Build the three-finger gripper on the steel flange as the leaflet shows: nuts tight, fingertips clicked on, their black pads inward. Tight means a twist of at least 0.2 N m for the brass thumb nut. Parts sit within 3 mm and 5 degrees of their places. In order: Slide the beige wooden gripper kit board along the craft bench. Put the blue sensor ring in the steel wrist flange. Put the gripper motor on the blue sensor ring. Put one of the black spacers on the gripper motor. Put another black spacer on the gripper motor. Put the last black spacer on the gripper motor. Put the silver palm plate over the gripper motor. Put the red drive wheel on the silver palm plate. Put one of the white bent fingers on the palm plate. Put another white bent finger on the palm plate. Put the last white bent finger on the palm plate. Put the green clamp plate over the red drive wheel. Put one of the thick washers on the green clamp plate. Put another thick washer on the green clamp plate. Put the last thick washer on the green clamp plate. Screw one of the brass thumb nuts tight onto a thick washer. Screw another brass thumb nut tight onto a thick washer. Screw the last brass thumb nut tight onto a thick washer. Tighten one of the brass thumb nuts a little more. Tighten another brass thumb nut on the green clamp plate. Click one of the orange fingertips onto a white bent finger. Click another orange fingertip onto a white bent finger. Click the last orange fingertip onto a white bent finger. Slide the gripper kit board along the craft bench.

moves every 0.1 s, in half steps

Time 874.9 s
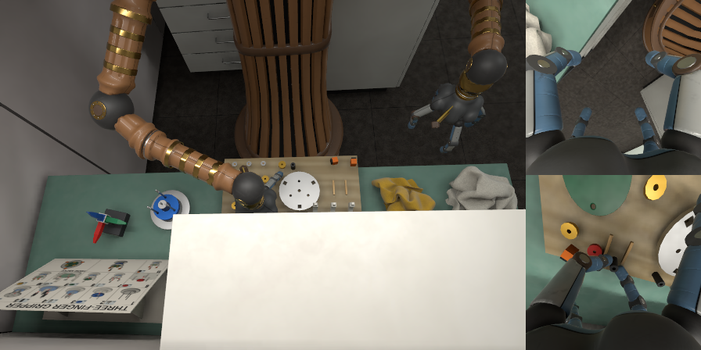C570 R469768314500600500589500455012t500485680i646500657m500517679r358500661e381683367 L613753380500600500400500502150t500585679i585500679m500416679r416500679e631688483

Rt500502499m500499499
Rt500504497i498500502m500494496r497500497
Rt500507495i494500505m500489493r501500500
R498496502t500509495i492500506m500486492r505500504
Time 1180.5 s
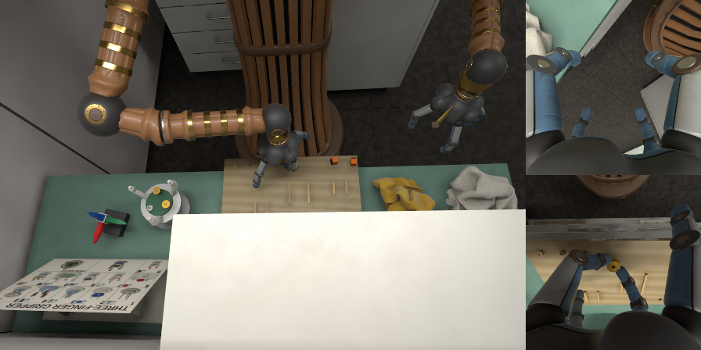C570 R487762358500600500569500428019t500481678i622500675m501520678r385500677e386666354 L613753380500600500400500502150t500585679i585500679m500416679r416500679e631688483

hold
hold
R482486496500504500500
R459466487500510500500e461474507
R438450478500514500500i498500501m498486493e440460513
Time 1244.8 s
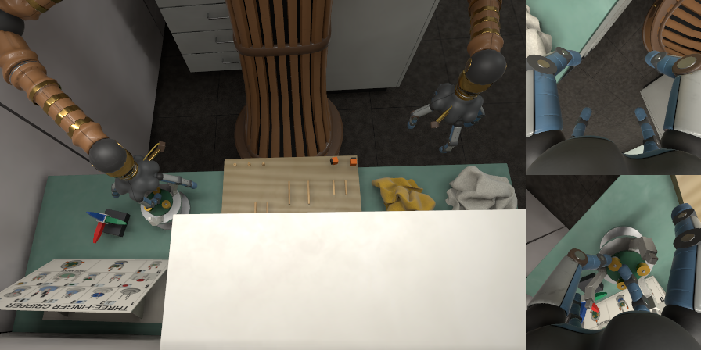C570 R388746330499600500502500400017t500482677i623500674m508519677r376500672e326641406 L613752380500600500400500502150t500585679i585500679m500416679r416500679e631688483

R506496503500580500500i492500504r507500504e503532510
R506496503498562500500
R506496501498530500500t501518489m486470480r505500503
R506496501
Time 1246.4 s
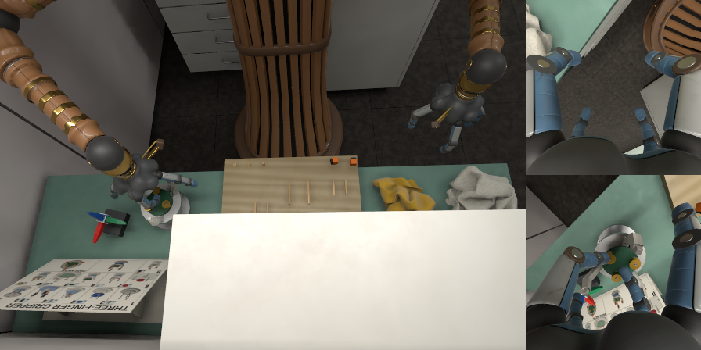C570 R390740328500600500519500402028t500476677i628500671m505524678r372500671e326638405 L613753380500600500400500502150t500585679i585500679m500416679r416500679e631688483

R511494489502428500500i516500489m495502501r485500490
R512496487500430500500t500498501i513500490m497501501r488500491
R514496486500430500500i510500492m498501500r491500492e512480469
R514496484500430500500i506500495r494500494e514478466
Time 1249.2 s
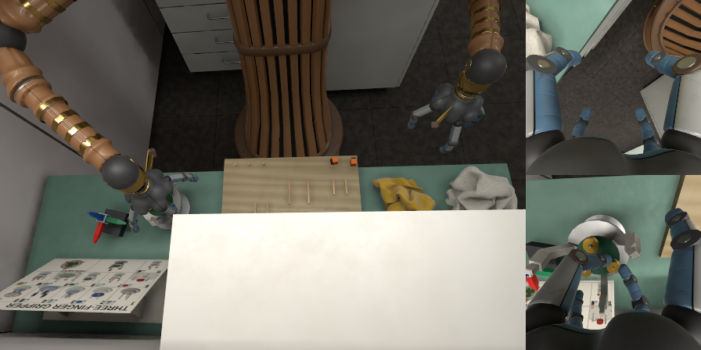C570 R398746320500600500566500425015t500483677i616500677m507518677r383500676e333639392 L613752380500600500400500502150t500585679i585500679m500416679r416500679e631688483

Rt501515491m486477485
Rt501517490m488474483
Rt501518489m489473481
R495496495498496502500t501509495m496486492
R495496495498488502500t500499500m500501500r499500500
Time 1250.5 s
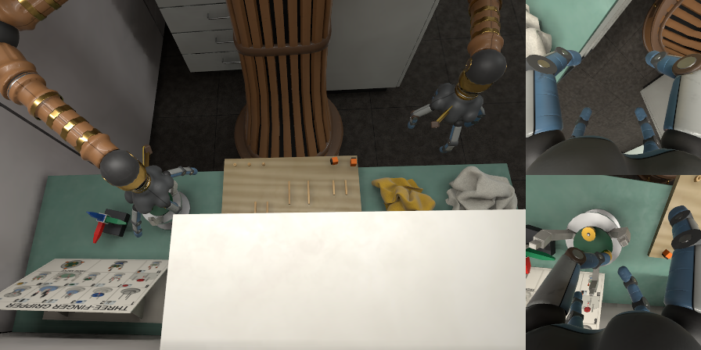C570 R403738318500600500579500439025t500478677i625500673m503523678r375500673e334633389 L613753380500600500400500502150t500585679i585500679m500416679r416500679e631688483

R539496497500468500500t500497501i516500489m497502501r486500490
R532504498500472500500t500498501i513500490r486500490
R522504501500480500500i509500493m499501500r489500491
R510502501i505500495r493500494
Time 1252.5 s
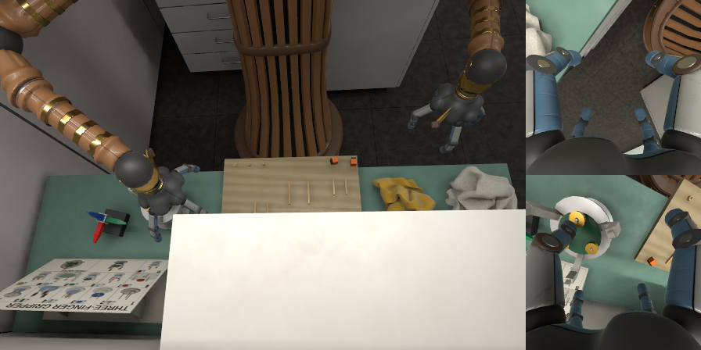C570 R410738318500600500590500457181t500400682i614500677m500601682r387500677e337633384 L613753380500600500400500502150t500585679i585500679m500416679r416500679e631688483

Rt500484495
hold
hold
Rt500500499i499500500
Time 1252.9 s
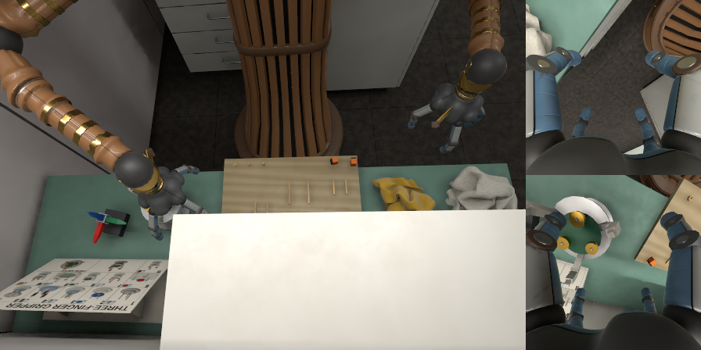C570 R410738318500600500590500457195t500389679i611500679m500609679r390500678e337633384 L613753380500600500400500502150t500585679i585500679m500416679r416500679e631688483

R510496501t500511500i494500500m500495500r507500500
R527488497t500513500i488500500m500489500r512500500e515492478
R539484497t500511500i489500500m500489500r512500500
R543486495t500507500i489500499m500490499r512500500
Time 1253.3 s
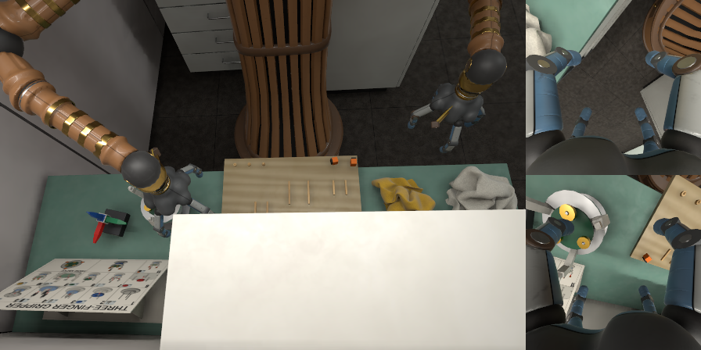C570 R416736317500600500590500457174t500404679i598500679m500598679r403500679e339632380 L613753380500600500400500502150t500585679i585500679m500416679r416500679e631688483

R545492496t500505500i489500499m500490499r512500500
R545496498t500504500i489500500m500489500r512500500
R543504497t500505500i487500500m500488500r512500500
R541514497t500507500i487500500m500488500r512500500e528510469
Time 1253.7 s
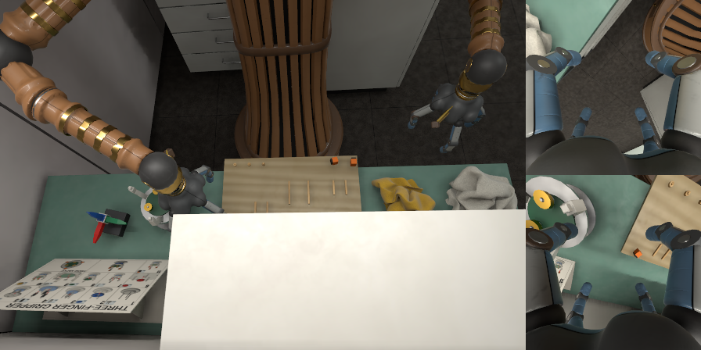C570 R426737315500600500590500457153t500410679i582500679m500583679r419500679e345634374 L613753380500600500400500502150t500585679i585500679m500416679r416500679e631688483

R537522497t500508500i488500500m500488500r512500500
R534526498t500509500i487500500m500488500r512500500
R532528498t500509500i488500500m500488500r512500500
R532530498t500509500i488500500m500488500r512500500
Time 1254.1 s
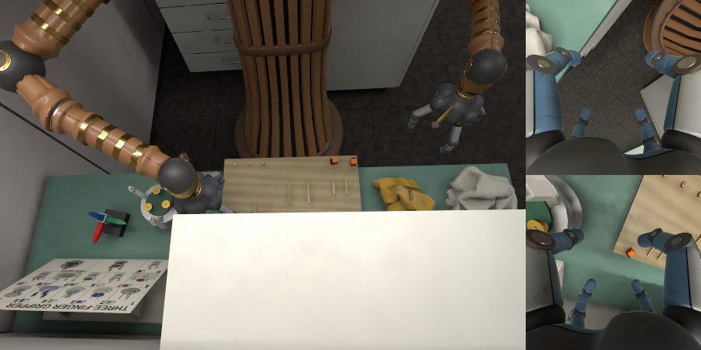C570 R434743314500600500590500457127t500422679i567500679m500569679r434500679e350638369 L613753380500600500400500502150t500585679i585500679m500416679r416500679e631688483

R529530498t500509500i488500500m500488500r512500500
R528532500t500510500i488500500m500488500r512500500
R527534497t500511500i488500500m500488500r512500500
R527534497t500512500i488500500m500488500r512500500e529522481
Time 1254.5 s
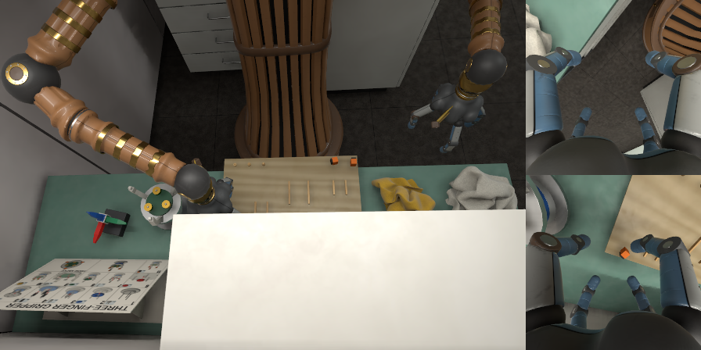C570 R440751313500600500590500457099t500435679i552500679m500554679r448500679e356644365 L613753380500600500400500502150t500585679i585500679m500416679r416500679e631688483

R526534499500502500500t500512500i488500500m500488500r512500500e528522483
R526534499t500512500i488500500m500488500r512500500e528524485
R526534499t500512500i488500500m500488500r512500500e526524487
R524532499t500512500i488500500m500488500r512500500
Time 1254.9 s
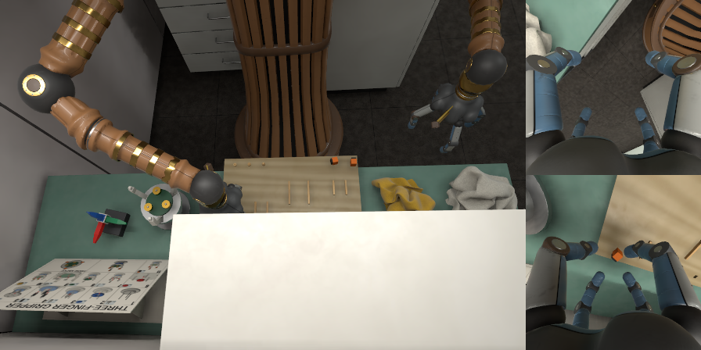C570 R447758313500600501590501457068t500451679i538500679m500539679r463500679e362649361 L613753380500600500400500502150t500585679i585500679m500416679r416500679e631688483

R516522500t500512500i488500500m500488500r511500500
R506510501t500512500i495500500m500494500r506500500
R500500502t500512500i495500500m500494500r504500500
Rt500503499i498500499m500497499r503500499
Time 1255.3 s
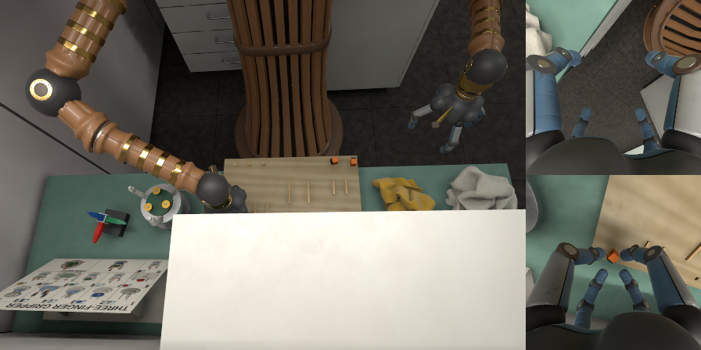C570 R448761312500600501590500457043t500467679i529500679m500530679r471500679e365651361 L613753380500600500400500502150t500585679i585500679m500416679r416500679e631688483

Rt500505497i488500495m500488495r511500495
Rt500502500i499500500m500498500r501500500
Rm500501501
Rt500502501
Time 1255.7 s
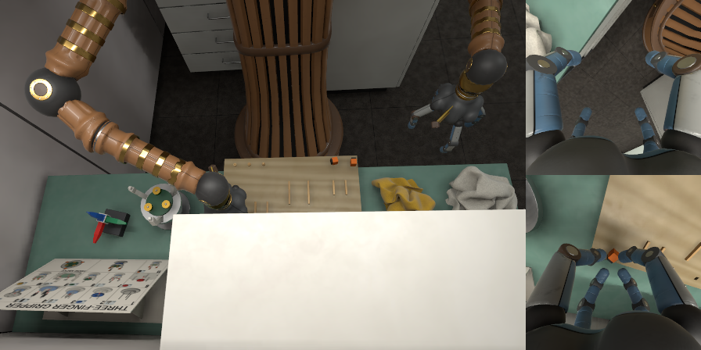C570 R448761312500600500590500457038t500469679i526500678m500526678r474500679e364651361 L613753380500600500400500502150t500585679i585500679m500416679r416500679e631688483

R498502502i498500499m500498499r501500499
R496514501498500500500t500509496i486500493m500486493r514500493
R496524501498502498500t500502500i501500500m500501500r499500500
R498526502t500502499i498500499m500498499r502500499
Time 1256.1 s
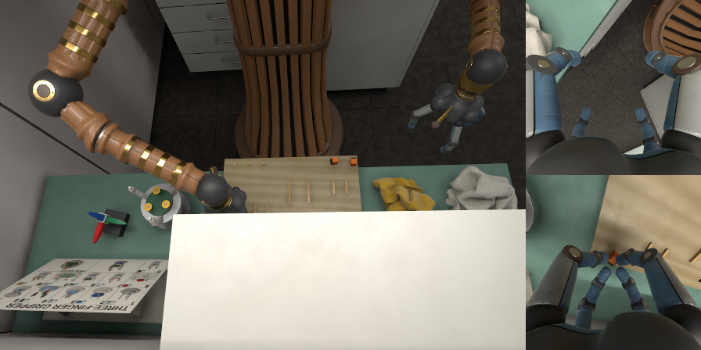C570 R448764312501600500590499456028t500474677i522500676m500522676r478500676e364653361 L613753380500600500400500502150t500585679i585500679m500416679r416500679e631688483

R498524502t500497502i508500504m500508504r492500504
R498522502
R500518502
hold
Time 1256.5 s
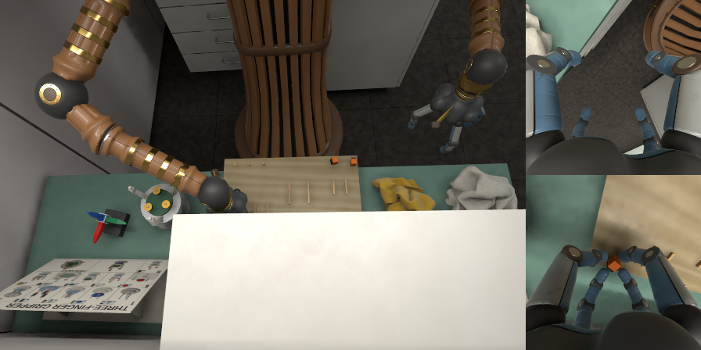C570 R448769312501600500590499456035t500472678i527500679m500527679r473500679e366657362 L613753380500600500400500502150t500585679i585500679m500416679r416500679e631688483

hold
Rt500503500i497500500m500497500r504500500
Rt500504500i495500500m500495500r505500500
Rt500504500i495500500m500495500r506500500
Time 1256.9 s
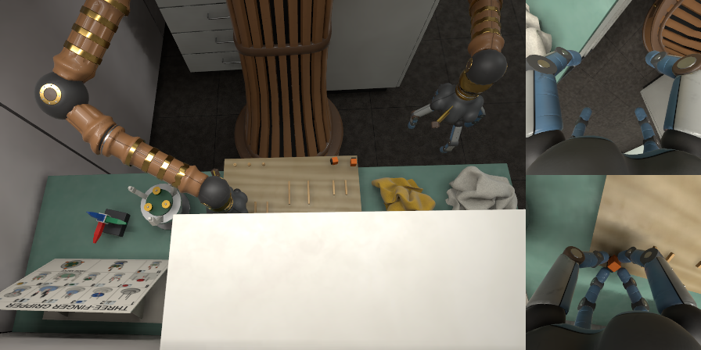C570 R448769312501600500590499456029t500475678i524500679m500524679r476500679e366657362 L613753380500600500400500502150t500585679i585500679m500416679r416500679e631688483

Rt500504501i495500500m500495500r506500500
Rt500504501i495500500m500495500r506500500
Rt500505500i494500500m500495500r506500500
Rt500506499i499500499m500494499r501500499
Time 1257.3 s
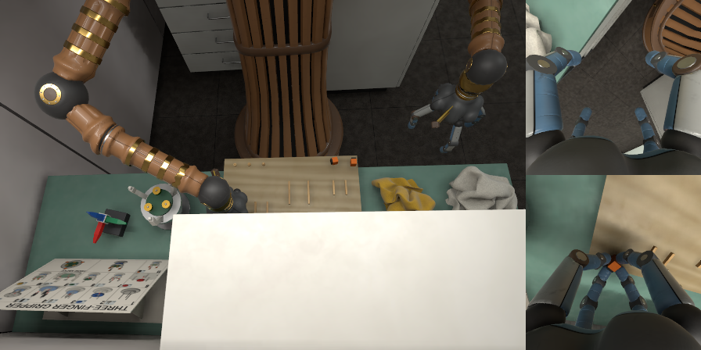C570 R448769312501600500590499456018t500481679i520500680m500518679r481500680e366657362 L613753380500600500400500502150t500585679i585500679m500416679r416500679e631688483

R498500502t500506500m500494500
Rt500501500i497500499m500499500r504500499
Rt500507495i485500493m500489493r516500493
Rt500515490i474500486m500478485r526500485
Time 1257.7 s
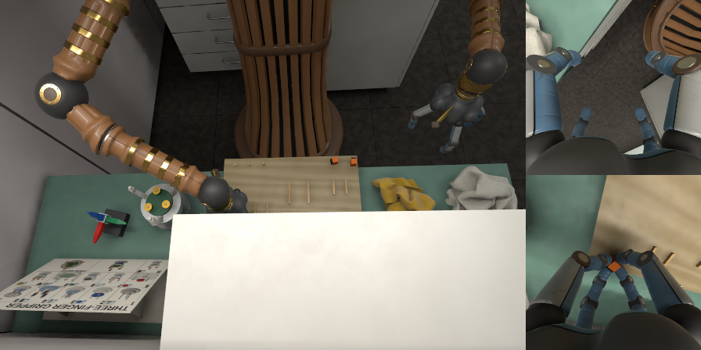C570 R448769312501600500590499456013t500483679i519500679m500516679r482500680e366657362 L613753380500600500400500502150t500585679i585500679m500416679r416500679e631688483

Rt500519487i469500480m500471480r531500479
R498496502m500473482
R498486502t500518489m500473482r530500480e501486494
R498474502i470500481
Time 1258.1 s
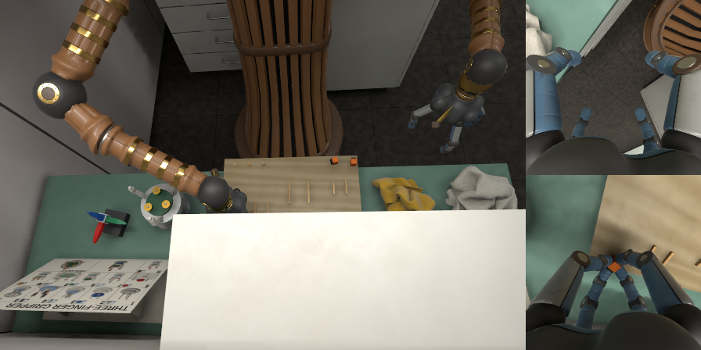C570 R448767312501600500590499456012t500484678i519500679m500515678r483500679e365656362 L613753380500600500400500502150t500585679i585500679m500416679r416500679e631688483

R500462504
R498460502
R498476500
R500492502
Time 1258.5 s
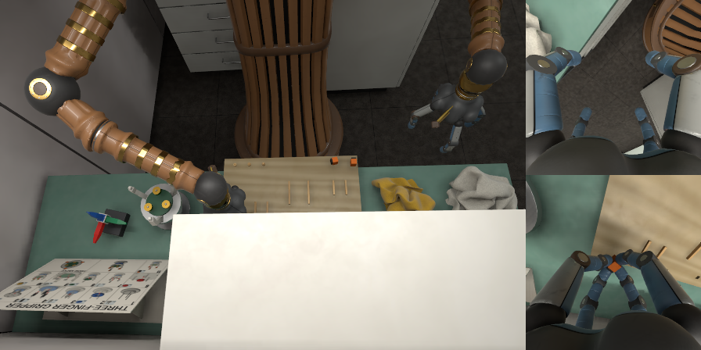C570 R448761312501600500590499456012t500484678i519500679m500515678r483500679e364652361 L613753380500600500400500502150t500585679i585500679m500416679r416500679e631688483

hold
hold
R483472508500506500500
R468442516500512500500
R455422521500514500500e455454523
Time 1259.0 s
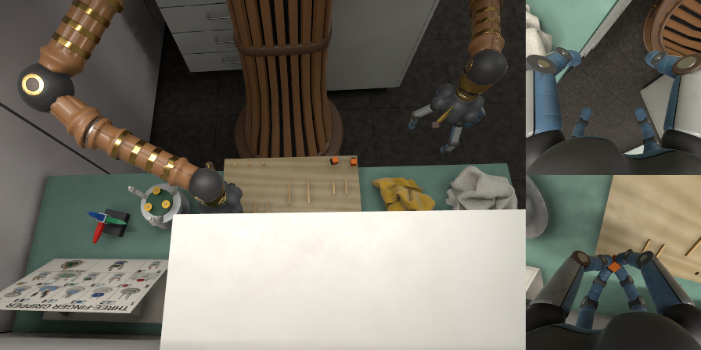C570 R445755314501600500588499452012t500484678i519500679m500515678r483500679e359649364 L613753380500600500400500502150t500585679i585500679m500416679r416500679e631688483

R451414524500516500500e452448526
R449408524500518500500e450444532
R449408524502518500500e451442534
R444412525502518500500
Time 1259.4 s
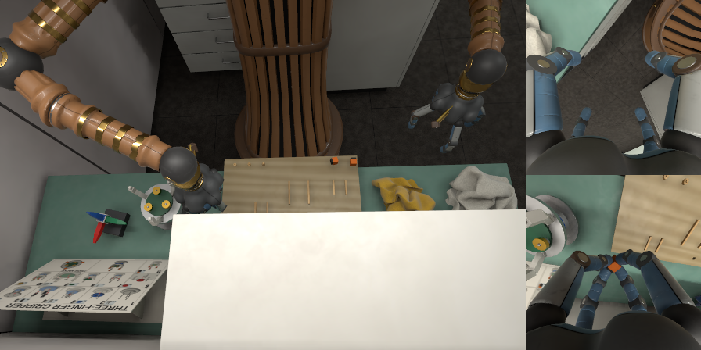C570 R434735319500600499581499441012t500484678i519500679m500515678r483500679e348636371 L613753380500600500400500502150t500585679i585500679m500416679r416500679e631688483

R438418526502518500500
R427432533502520500500
R417452538502522500500e447462568
R410480541502522500500
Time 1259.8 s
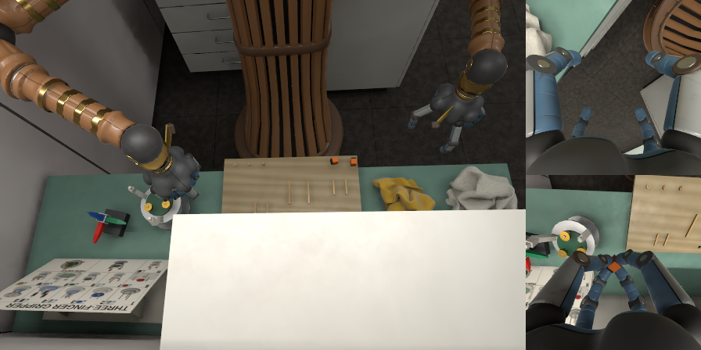C570 R419721325500600499571499429012t500484678i519500679m500515678r483500679e336627385 L613753380500600500400500502150t500585679i585500679m500416679r416500679e631688483

R412506539502520500500
R432522530502514500500
R457526521502508500500
R480518512500504502500
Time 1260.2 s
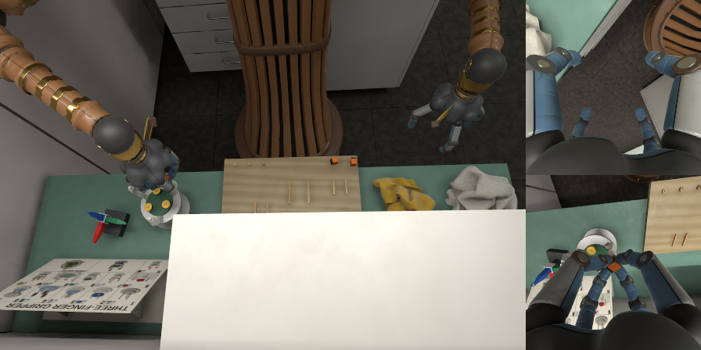C570 R404724332501600500562500422012t500484678i519500679m500515678r483500679e328628399 L613752381500600500400500502150t500585679i585500679m500416679r416500679e631688483

R496504503500502502500
hold
hold
R500504504
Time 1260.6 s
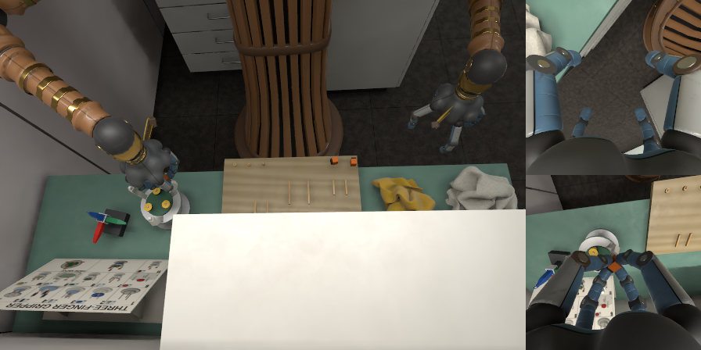C570 R403725332500600500562500421012t500484678i519500679m500515678r483500679e328628399 L613753380500600500400500502150t500585679i585500679m500416679r416500679e631688483

R500510504
R500510502
R500508502
R500508502e503498494
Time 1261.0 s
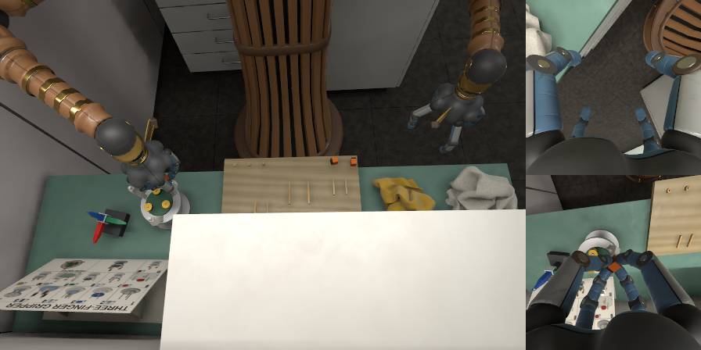C570 R403727332500600500562500421012t500484678i519500679m500515678r483500679e328630399 L613752380500600500400500502150t500585679i585500679m500416679r416500679e631688483

R500510502
hold
hold
hold
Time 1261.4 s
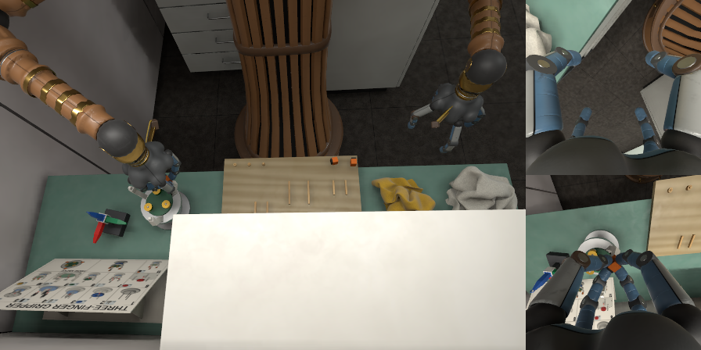C570 R403728332500600500562500421012t500484678i519500679m500515678r483500679e328629399 L613753380500600500400500502150t500585679i585500679m500416679r416500679e631688483

R500506502
R500512502t500517489m500472481r530500481
R500514504
R500516504
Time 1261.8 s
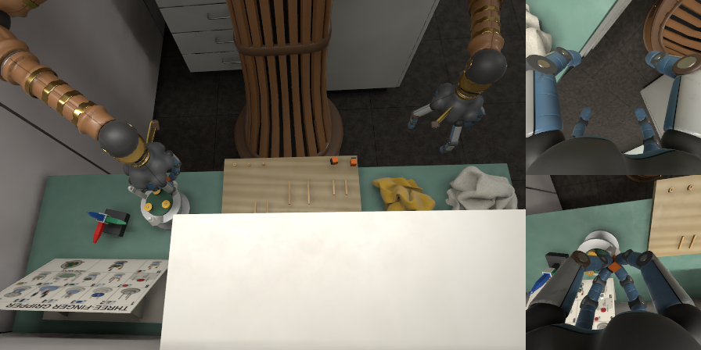C570 R403730332500600500562500421011t500484678i519500679m500515678r483500679e328630399 L613753380500600500400500502150t500585679i585500679m500416679r416500679e631688483

R500516502
R500514504
hold
Rt500518489m500473482r530500480
R500510502
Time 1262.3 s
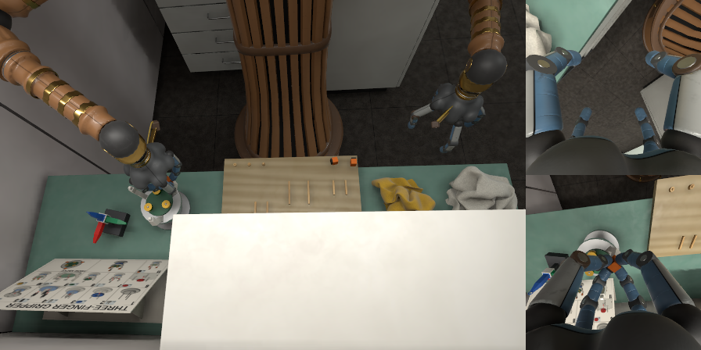C570 R403730332500600500562500421011t500484678i519500679m500515678r483500679e328631398 L613753380500600500400500502150t500585679i585500679m500416679r416500679e631688483

R500506504
R500502504
R500498504
R500494504
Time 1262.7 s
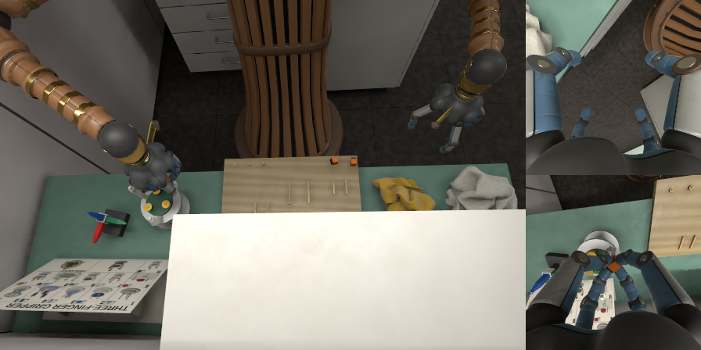C570 R403730332500600500562500421012t500484678i519500679m500515678r483500679e328631399 L613753380500600500400500502150t500585679i585500679m500416679r416500679e631688483

R500492502
hold
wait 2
R500500502
R500506502
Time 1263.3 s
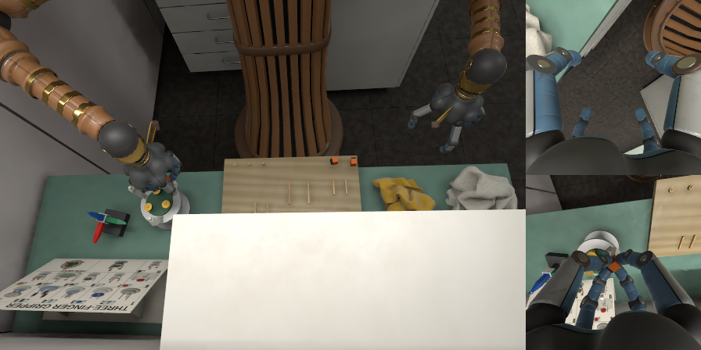C570 R403730332500600500562500421012t500484678i519500679m500515678r483500679e328631399 L613752380500600500400500502150t500585679i585500679m500416679r416500679e631688483

R500512504
R500516504
hold
hold
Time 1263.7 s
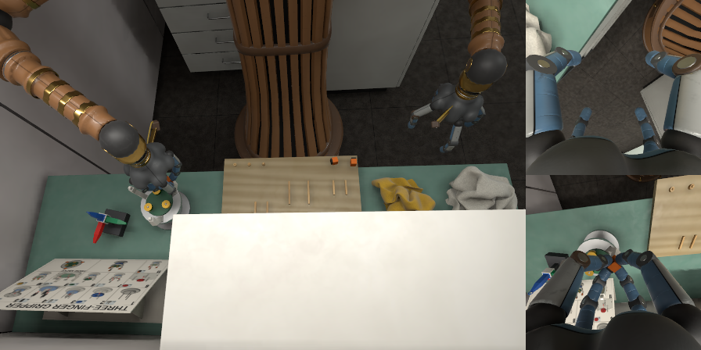C570 R403730332500600500562500421011t500484678i519500679m500515678r483500679e328631399 L613753381500600500400500502150t500585679i585500679m500416679r416500679e631688483

R500508504
R500504504t500514492i477500486m500479487r523500486
R500502504t500505497i492500496m500493496r508500496
Rt500499500i501500500m500501500r499500500
Rt500499500m500501500
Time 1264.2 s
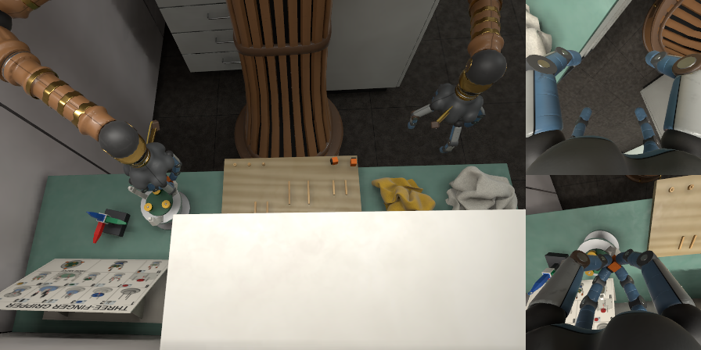C570 R403730332500600500562500421015t500482678i520500679m500517678r481500680e328631399 L613753380500600500400500502150t500585679i585500679m500416679r416500679e631688483

Rt500498500i501500500m500501500r499500500
Ri502500499m500502499r498500499
Rt500494499i505500499m500506499r494500499
Rt500492500i508500500m500511500r490500499
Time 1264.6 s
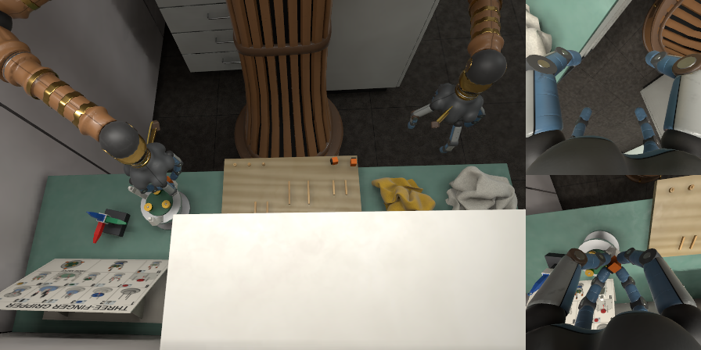C570 R403730332500600500562500421023t500478678i524500678m500521677r477500678e328631399 L613753380500600500400500502150t500585679i585500679m500416679r416500679e631688483

R500500502t500493501i506500500m500509501r493500500
Ri503500500m500505501
R500494502
R500472502
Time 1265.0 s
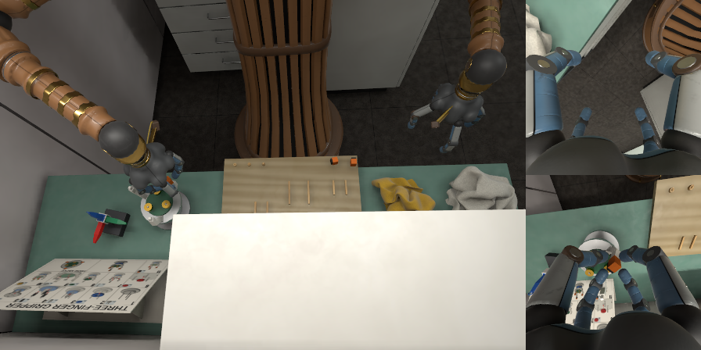C570 R403729332500600500562500421035t500473679i528500678m500528678r472500678e328631399 L613752380500600500400500502150t500585679i585500679m500416679r416500679e631688483

R508452503e499468496
R537454511500492500500e509470477
R570466517500484500500e522486456
R590478519500478500500e534496440
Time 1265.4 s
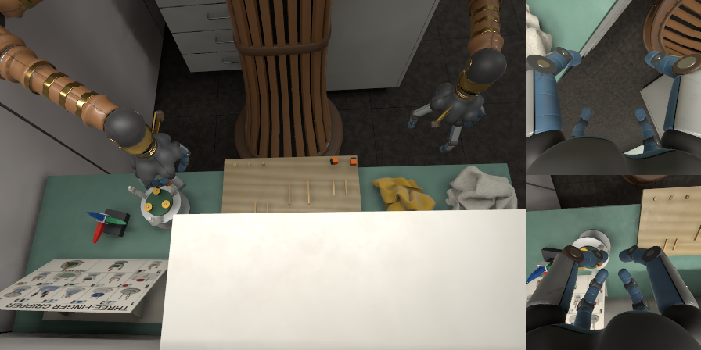C570 R411721334500600500566500425035t500473679i528500678m500528678r472500678e330626394 L613752381500600500400500502150t500585679i585500679m500416679r416500679e631688483

R598484522500474500500e541500433
R602488525500474500500e545502429
R600492525500476500500e554508426
R600496525502478498500e562512425
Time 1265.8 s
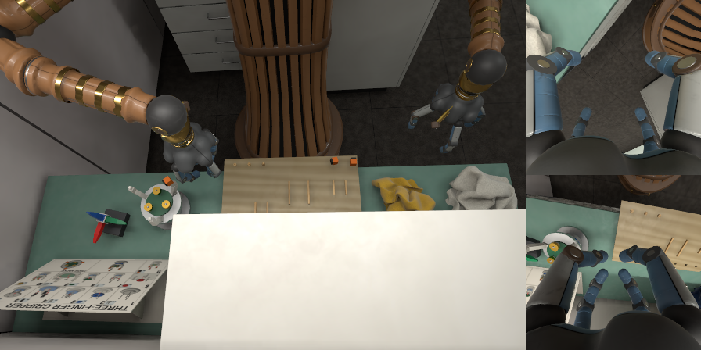C570 R436719339499600500581500441035t500473679i528500678m500528678r472500678e340626379 L613753380500600500400500502150t500585679i585500679m500416679r416500679e631688483

R602498525500480498500e568516426
R602502525500478498500e570516428
R600508525500476498500e575518431
R598514522500476500500e583522432
